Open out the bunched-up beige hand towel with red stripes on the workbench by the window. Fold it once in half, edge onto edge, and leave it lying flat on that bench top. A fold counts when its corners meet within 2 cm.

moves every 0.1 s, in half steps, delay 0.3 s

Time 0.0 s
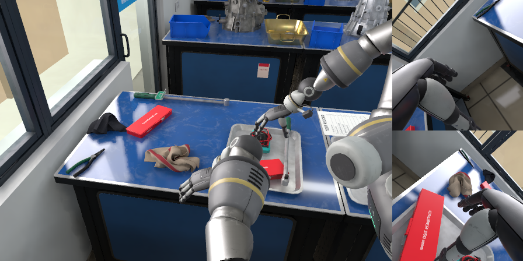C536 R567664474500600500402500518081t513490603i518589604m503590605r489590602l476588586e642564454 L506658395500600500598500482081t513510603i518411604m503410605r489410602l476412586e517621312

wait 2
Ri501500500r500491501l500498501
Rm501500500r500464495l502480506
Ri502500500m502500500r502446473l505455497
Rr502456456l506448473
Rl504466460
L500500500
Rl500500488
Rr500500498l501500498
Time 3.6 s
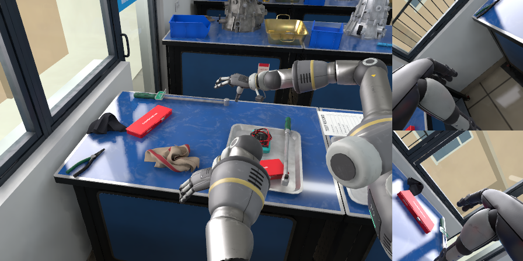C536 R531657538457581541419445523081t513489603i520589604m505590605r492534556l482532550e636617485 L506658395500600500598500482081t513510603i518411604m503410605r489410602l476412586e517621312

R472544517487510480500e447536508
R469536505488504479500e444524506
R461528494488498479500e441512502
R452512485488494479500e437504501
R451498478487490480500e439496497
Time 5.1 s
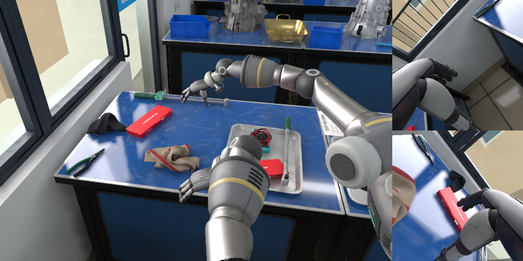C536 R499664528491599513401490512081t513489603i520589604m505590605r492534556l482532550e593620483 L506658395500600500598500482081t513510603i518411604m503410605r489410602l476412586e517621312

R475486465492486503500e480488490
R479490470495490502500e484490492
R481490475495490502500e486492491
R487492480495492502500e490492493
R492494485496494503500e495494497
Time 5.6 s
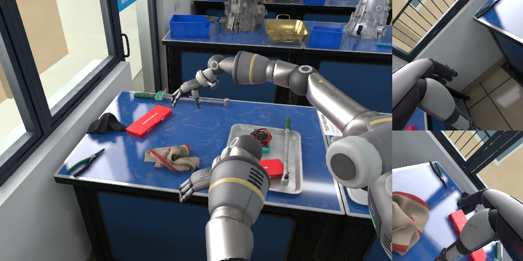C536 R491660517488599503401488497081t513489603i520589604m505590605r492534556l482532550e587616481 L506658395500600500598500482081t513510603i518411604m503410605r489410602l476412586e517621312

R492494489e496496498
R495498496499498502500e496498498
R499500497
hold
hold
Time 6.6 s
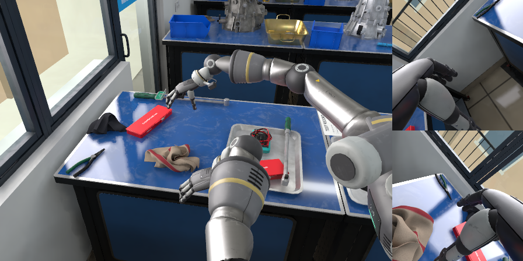C536 R488659511486599499401486492081t513489603i520589604m505590605r492534556l482532550e585617480 L506659395500600500598500482081t513510603i518411604m503410605r489410602l476412586e516624313

R499550502e507586521 L500552500500500500500e475614524
R502540501e506574519 L502544501e476592522
R502536501e506566516 L500538500e472560516
R500536500e505562513 L500536500e467532508
R501532498e503560512 L503532499e463516507
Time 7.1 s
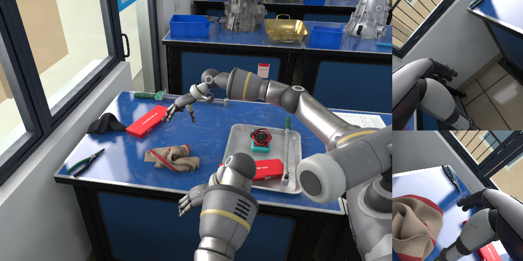C536 R487675512488599498401488492081t513489603i520589604m505590605r492534556l482532550e586640486 L506674396503600500598497482081t513510603i518411604m503410605r489410602l476412586e509655318

R503528499e505560512 L503532499e463510507
R503522499501500503500e504560511 L502526501501500503500e464508509
R503508499e503554508 L504514500e470506512
R504494500500500504500e501534503 L504498500501500503500e482496509
R503490499
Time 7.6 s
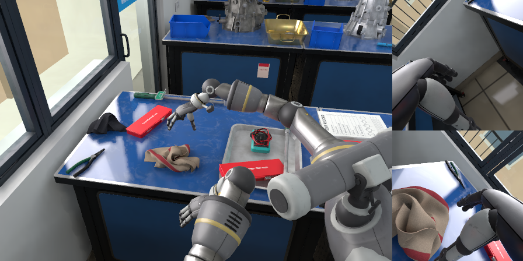C536 R487684512488599499401488492081t513489603i520589604m505590605r492534556l482532550e587654489 L506683395502600500598498482081t513510603i518411604m503410605r489410602l476412586e501660320

hold
hold
hold
R493518497503498486500t500502501i500495501m500498500
R491526491504494473500t500505501i500492501m500494500 L501500498
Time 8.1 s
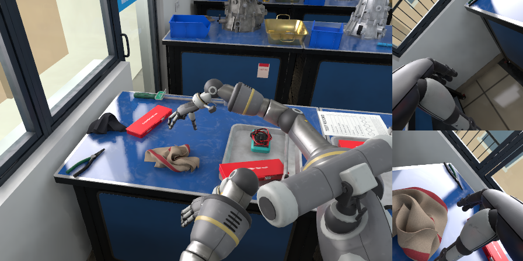C536 R488683512486599499401486492081t513489603i520589604m505590605r492534556l482532550e588661490 L506683396500600500598500482081t513510603i518411604m503410605r489410602l476412586e497660321

R484534488502492468500t500508501i500490501m500491500
R486536489503494466500t500510501i500490500m500490500
R486536487506494465500t500511500i500495500m500489500
R487534489505494467500t500510500i500496500m500495500
R493530492502494477500t500504500i500496500m500495500
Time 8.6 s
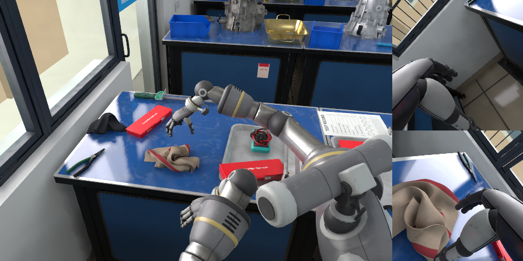C536 R486690510508600501401508487070t513497605i520578606m505581605r492534556l482532550e575664487 L506683395500600500598500482081t513510603i518411604m503410605r489410602l476412586e497660321

R497526496502496487500i501500500m500499500
R500522500t500509500i500496500m500494500r500500499l500501499
R502522501t500501500i500499500m500499500l500501500
R505522503t500505500i499497500m500497500
R507520503t500497500i500499500m500501500
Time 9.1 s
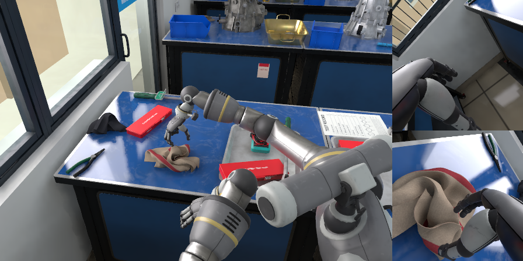C536 R485697508526596504405527483054t513506605i520574606m505573605r492534556l482532550e565665484 L506683395500600500598500482081t513510603i518411604m503410605r489410602l476412586e497660321

R510516503i500500499
R511514505i500501500
R514512507i500501500
R517508506
R517502506
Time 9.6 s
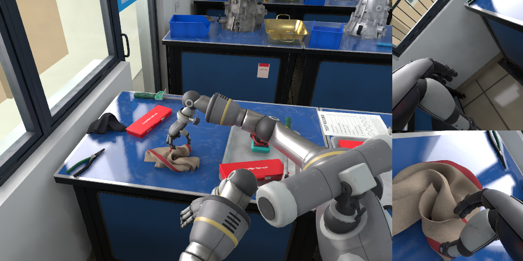C536 R487702509526596504405526484052t513507605i520571605m505572605r492534555l482533550e568666485 L506683395500600500598500482081t513510603i518411604m503410605r489410602l476412586e497660321

R517496506
R516492508
R513490506m500499500
R507494503
hold
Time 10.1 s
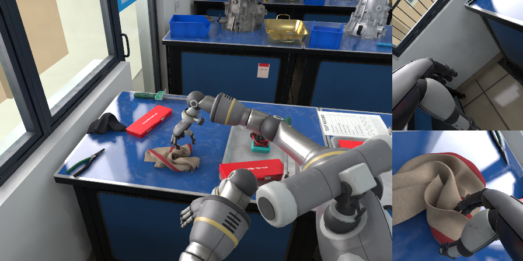C536 R492702511526596504405526484052t513507605i520572605m505572605r492534555l482533550e573666486 L506683395500600500598500482081t513510603i518411604m503410605r489410602l476412586e497660321

R500500500
hold
Rt500501500i500498500m500498500
R499506502t500504500i500495500m500495500
R499512502
R498514504t500504500
R496512503
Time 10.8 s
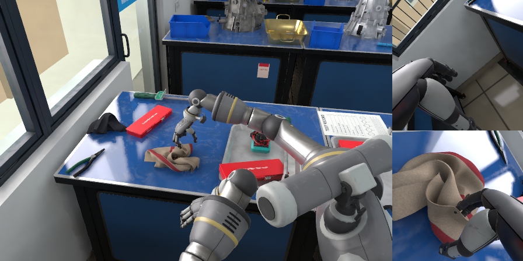C536 R493702511526596504405526484051t513507605i520571605m505570605r492534555l482533550e573666486 L506683395500600500598500482081t513510603i518411604m503410605r489410602l476412586e497660321

R496512503t500507499i500496500m500496499r500500499l500500499
R496512500t500502500i500497500m500497500r500500501l500499500
R496508500t500504500i500494500m500494500r500500501
R494504499t500505500i500493500m500492500
R494502499t500509500i500495500m500495500
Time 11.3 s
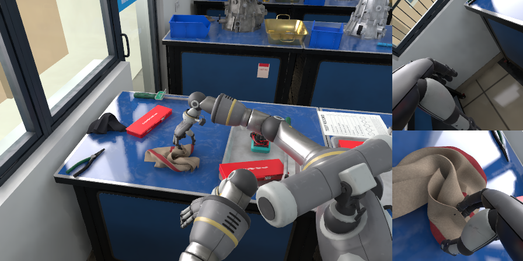C536 R492705512526596504405526484037t513515604i520565605m505564605r492534555l482533550e572667486 L506683395500600500598500482081t513510603i518411604m503410605r489410602l476412586e497660321

R494502499t500504500i500495500m500495500
R494502499t500504500i500495500m500497500
R494502499i500499500m500499500
Rt500507498i500497499m500497499r500500499l500501499
Rt500502500i500499500m500499500l500501500
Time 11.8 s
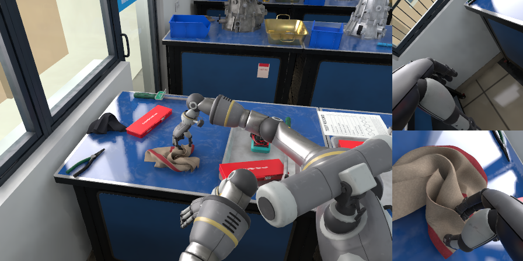C536 R490706512526596504405526484023t513521605i520557605m505556605r492534556l482532550e571668485 L506683395500600500598500482081t513510603i518411604m503410605r489410602l476412586e497660321

Rt500502500i500498500
Rt500498501i500500501
Rt500502500i500499500m500499500
Rt500501500i500499500r500500501
Rt500504500i500495500m500495500
R499498502t500504500i500495500
Rt500504500i500494500m500495500
R499498502t500502500i500498500m500499500
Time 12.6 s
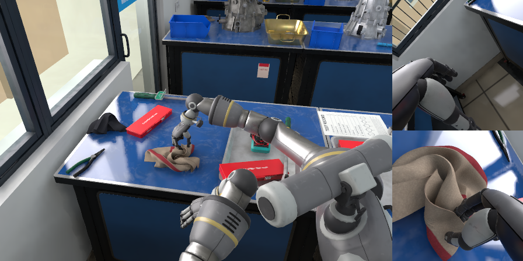C536 R490706512526596504405526484016t513526604i520554605m505554605r492534555l482533550e570668485 L506683395500600500598500482081t513510603i518411604m503410605r489410602l476412586e497660321

R499498502t500506498i500496499m500497499r500500498l501500499
Rt499502500i500499500m500499500r500500499l501500500
R500498500t500502499i500498499
Rt500498501i500501500r500500501
Rt500501500i500499500
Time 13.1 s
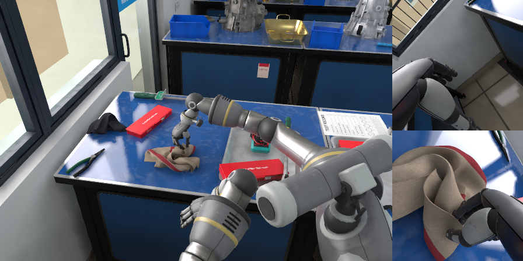C536 R489706512526596504405526484006t513530604i520548605m505549605r492534556l482533550e570668485 L506683395500600500598500482081t513510603i518411604m503410605r489410602l476412586e497660321

Rt500505499i499497500m500497499r500500499l500500499
Rt501510497i499494499m500495498r500500497l500500498
Rt500499500i500499500m500499500r500500501l500499500
Rt500498501i501497500m500497501r500500501
Ri500495500m500496501
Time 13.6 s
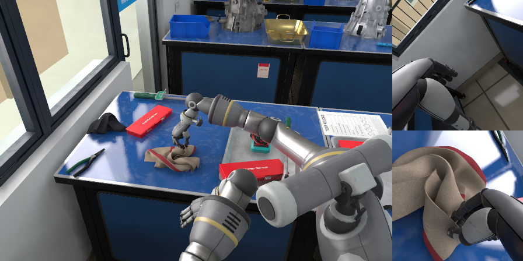C536 R489706512526596504405526484000t513533604i519545605m505547605r492534554l482533549e570667485 L506683395500600500598500482081t513510603i518411604m503410605r489410602l476412586e497660321

Ri500495499m500495500
Ri500494499m500494500
Rt500504499i500498499m500498499
Rt500510498i498497499m500497498r500500499l500501500
Rt501516495i497495498m499494496r500500498l500501498
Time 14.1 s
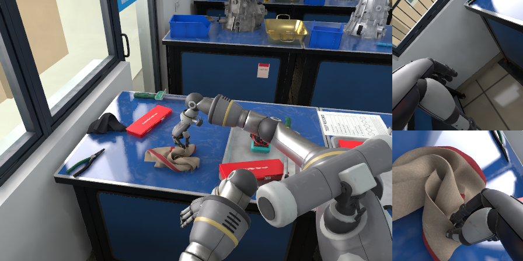C536 R489706512526596504405526484001t513529605i521542605m505543606r492534555l482532550e570667485 L506683395500600500598500482081t513510603i518411604m503410605r489410602l476412586e497660321

Rt501517494i498494498m499492496r500500497l501500498
Rl501500498
Rr500500498l501500498
Rr500500498
Rr500500498l500500498
